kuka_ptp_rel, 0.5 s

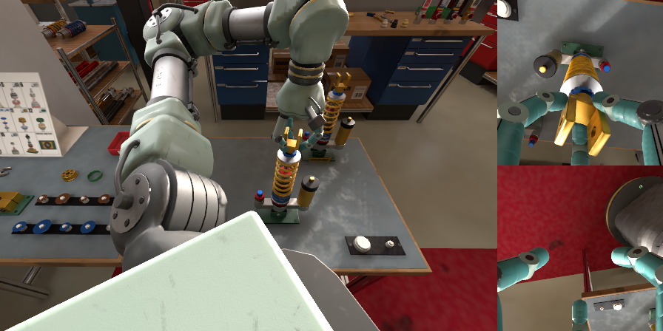R joints 125 72 -89 118 -125 151 60, 335 -373 1131, 0 0 -100, -34 94 0, 73, tips 0 -44 146, 39 22 146, -38 22 146. L joints 125 73 -102 130 -110 122 -156, 324 335 1054, 0 -3 -100, -99 -13 1, 29, tips 0 23 146, 19 -12 147, -19 -11 146. Torso joints 333. Base. Head 61 48. Camera 63 69 1370, 32 59 -74, 88 -48 0

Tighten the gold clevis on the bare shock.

R: GRIP(72.8)
L: PTP_REL {A1 -0.13, A2 0.02, A3 0.16, A4 0.06, A5 -0.08, A6 0.09, A7 0.26}
L: GRIP(13.8)
L: SET_thumb({thumb_x 0.0, thumb_y 2.9, thumb_z 1.0})
L: SET_index({index_x 3.9, index_y -2.1, index_z 2.0})
L: SET_middle({middle_x -3.8, middle_y -2.2, middle_z 2.5})
